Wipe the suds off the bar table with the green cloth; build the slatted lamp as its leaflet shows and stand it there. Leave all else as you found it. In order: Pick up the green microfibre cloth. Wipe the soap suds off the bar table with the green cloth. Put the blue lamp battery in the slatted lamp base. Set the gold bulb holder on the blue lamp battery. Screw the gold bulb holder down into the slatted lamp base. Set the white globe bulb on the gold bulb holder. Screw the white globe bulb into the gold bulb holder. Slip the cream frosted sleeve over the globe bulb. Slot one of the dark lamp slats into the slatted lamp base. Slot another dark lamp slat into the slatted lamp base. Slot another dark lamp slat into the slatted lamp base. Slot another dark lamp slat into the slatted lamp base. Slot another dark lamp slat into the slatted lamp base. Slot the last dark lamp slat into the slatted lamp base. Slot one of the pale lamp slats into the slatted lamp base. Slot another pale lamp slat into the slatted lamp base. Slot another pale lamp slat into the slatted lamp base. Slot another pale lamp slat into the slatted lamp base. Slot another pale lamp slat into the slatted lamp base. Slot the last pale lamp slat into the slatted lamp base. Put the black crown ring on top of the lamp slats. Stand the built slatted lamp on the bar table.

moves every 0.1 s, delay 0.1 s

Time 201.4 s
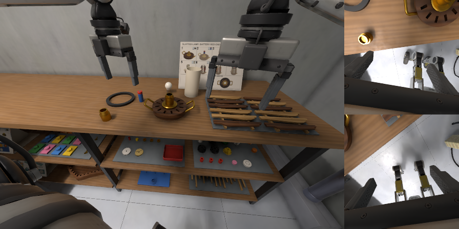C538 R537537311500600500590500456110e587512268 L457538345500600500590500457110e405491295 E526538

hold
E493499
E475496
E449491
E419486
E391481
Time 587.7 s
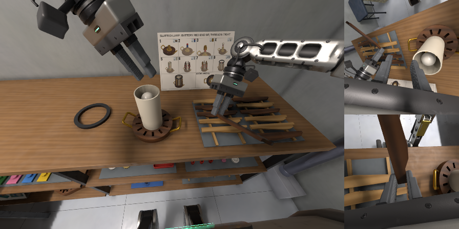C548 R540578320471581449408461490020e602521295 L485536314549587497421545542037e398500278 E495548

R499499503492517498500 L521498504495483496500
R499499503492517499500 L521497503496483496500
R500499502491517499500 L521497503496482495500
R500498502491517498500 L521497504495482495500
R499498503492516498500 L521497504495483496500
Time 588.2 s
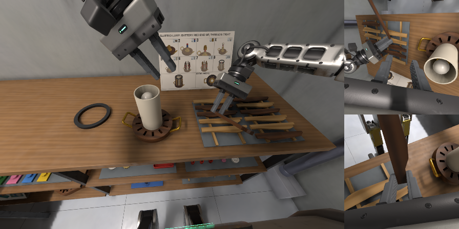C548 R540577322457574449410466526020e605523293 L497535316555583507417555511037e402497279 E495548

R499499504492516499500 L521496504495483496503
R500499504492517499500 L520497503496483495500
R500499504492517498500 L519498503496483495497e514484497
R500499504492517498500e506499494 L516499502496486497500
R500499504492517499500 L512499501497490498500
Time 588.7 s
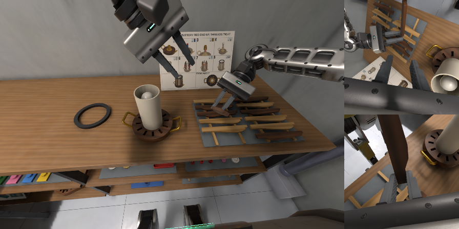C548 R539577324442568454424476561020e608524290 L509534318558580518424561478036e411488280 E495548

R500499504492517499500 L506499500499495498500
R500499504492517498500
R499498505492517498500 L500500500500500500500
R500498505492517499500
R500499504492517499500 L500500500
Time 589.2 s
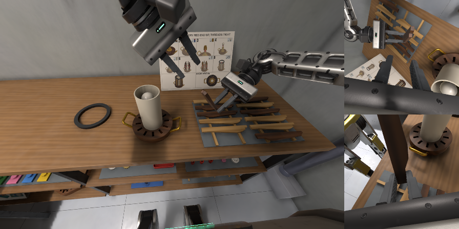C548 R539576327432564464445488583020e612524287 L510534318558579520426562474036e412487279 E495548

R500499504492516498500
R500499503494513499500
R500499503496509499500
R500500502497505500500
hold
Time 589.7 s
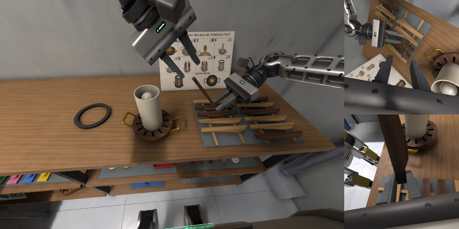C548 R539576329426562474466500594020e615524282 L510534318558579520426561474036e412487279 E495548

R500500500500500500500
hold
hold
L501503501
L503508502
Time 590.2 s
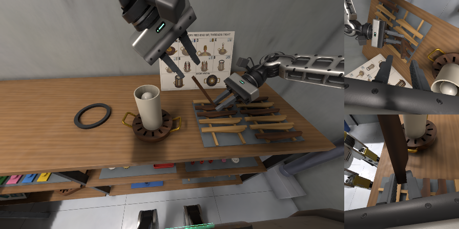C548 R539576329426562474467500594020e615524282 L510534318558579520426562474036e412487279 E495548

L506512503500499500500
L508514504
L510516505
L510516505
L509512503
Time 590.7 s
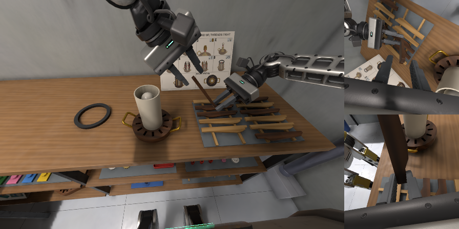C548 R539576328426562474467500594020e615524282 L514541320558579520426561473036e415488282 E495548

L506508502
L503504501
hold
hold
hold
L500500500500500500464
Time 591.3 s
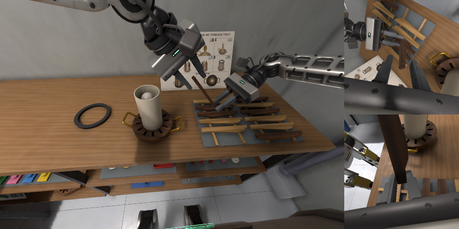C548 R539576328426562474466500594020e615524282 L517544321558579521426561473036e418489284 E495548

hold
hold
hold
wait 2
R500500500500500500515
R500500500500500500511
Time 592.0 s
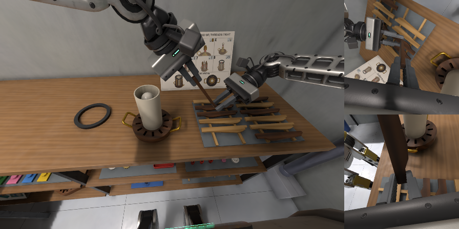C548 R539576328426562474467500594020e615524282 L517544321558579521426562473007e418489284 E495548

hold
hold
R504498501
R509494502
R515488505
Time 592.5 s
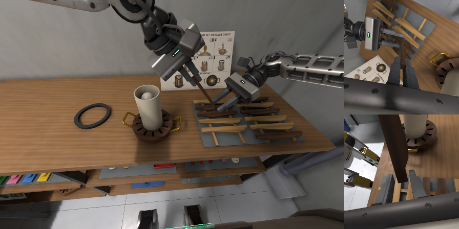C548 R540575329426562474466500594031e615524282 L517544321558579521426561473007e418489284 E495548

R521483507
R518484506
R509492503
hold
hold
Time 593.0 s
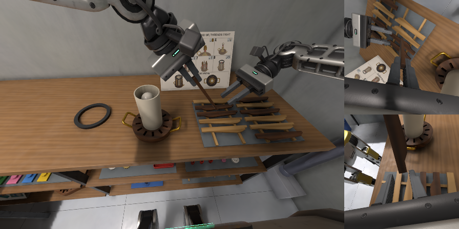C548 R548569331426562474467500594031e616523280 L517544321558579521426561473007e418489284 E495548

hold
R499503501504498494500e497492503 L499498500499502508500
R499506502507495487500 L497497500497504515500
R499506503508494485500 L496496499496505517500
R499506503508494485500 L496496499496505517500
R499506503508494485500 L495496500496505517500
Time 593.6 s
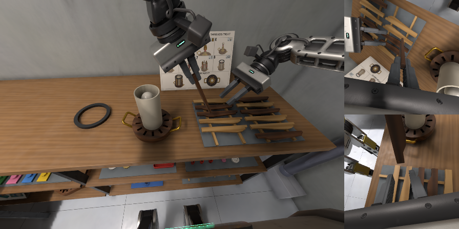C548 R547571332437574475461497592031e614519282 L515543321544588515415547475007e425487285 E495548

R500506503509494484500 L495496500496506517500
R500505503509494484500 L495495500496506517500
R500504503508494485500 L495495500496505517500
R500505503508494485500 L495495501496505517500
R500504503508494485500 L495495500497506516500
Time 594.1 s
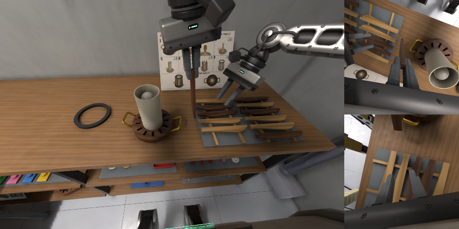C548 R547574334464592483450496586031e610513286 L513540321515599504403515482007e440484287 E495548

R500504503508494485500 L496497498499510510500
R500504503508494485500 L497500496500514503500
R499503504509494485500 L497501494500517500500
R499503504508493486500e485486508 L496501494500517500500
R499503503505488492500 L496501494500517500500
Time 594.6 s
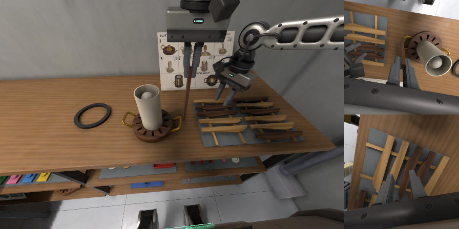C548 R547576335493600496439498579031e604507290 L511539319500600501400500504007e446484287 E495548

R498502503502484497500 L496502494499517500500
R496503502500482499500 L496501494499517500500
R496503502500481500500 L496501494500517500500
R496502501500481500500 L495501493500517500500
R496502501500482500500 L495500493500517500500
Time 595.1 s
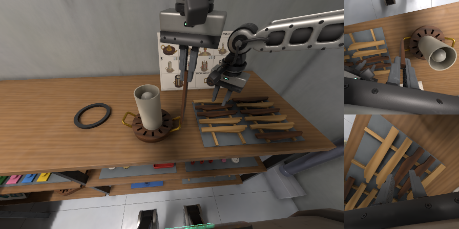C548 R545578337501600501417500555031e600506293 L508540316500600500408500539007e441486288 E495548

R496502502500482500500 L495501494500517500500
R496502502500482500500 L495501495500517500500
R496502502500482500500 L495500495500517500500
R496503502500482500500 L494500494500517500500
R496503502500481500500e496500502 L494501495500517500500e493501499
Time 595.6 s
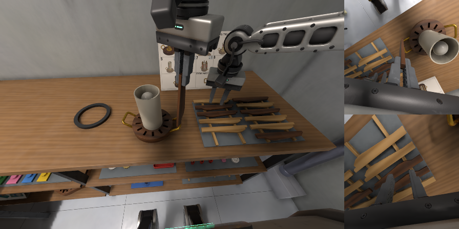C548 R543579338501600501403500524031e598507295 L505540313500600501425499566007e437487289 E495548

R496502501500481500500 L494502495499517501500
R496502501500482500500 L495501495499517501500
R496502502500482500500 L495501495500517500500
R497502502500482500500 L495501495500517500500
R497502502500482500500 L495501494500517500500
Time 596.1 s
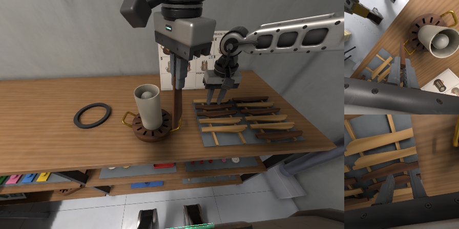C548 R541579339500600501400500492031e597508296 L503540310499600500447499585007e434488289 E495548

R497502502500482500500 L495502494500517500500
R496502501500482500500 L495502494500517500500
R496502501500481500500 L494501495500517500500
R496502502500481500500 L493502495499517500500
R496502502500482500500 L494502495499516500500
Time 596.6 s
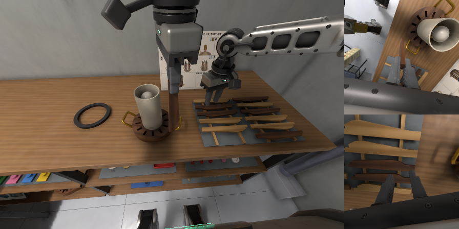C548 R540581339500600501409501458031e596509297 L500541307499600501478499597007e430491289 E495548

R496501502500482500500 L495501494500517500500
R497502502500482500500e497499502 L495500495500517500500
R497502502500482500500 L494501495500517500500
R497502502500482500500 L493502495500517500500
R497503501500482500500 L493502495500517500500
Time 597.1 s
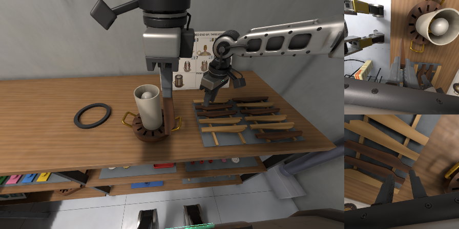C548 R537582341500600501431501427031e594511299 L496542304500600500513500599007e425494290 E495548

R497502502500481500500 L494501496500517500500
R496502502500481500500 L494501496500517500500e494502499
R496502502500482500500 L493501496500517500500
R496502502500482500500 L493501496500517500500
R496502502500482500500 L494501497499517501500
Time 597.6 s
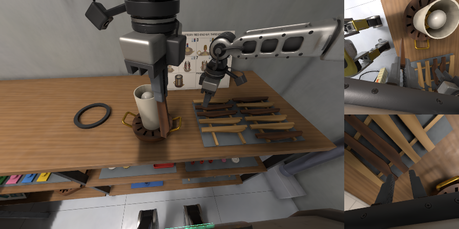C548 R536583342500600501458501409031e592512300 L493543302500600501541499591007e422496290 E495548

R497502501500482500500 L494501497499517501500
R497502501500482500500 L493501496500516500500
R496503502500482500500 L493501496500517500500
R496503502500481500500 L493501497500517500500
R497504502500483500500 L492501498500517500500
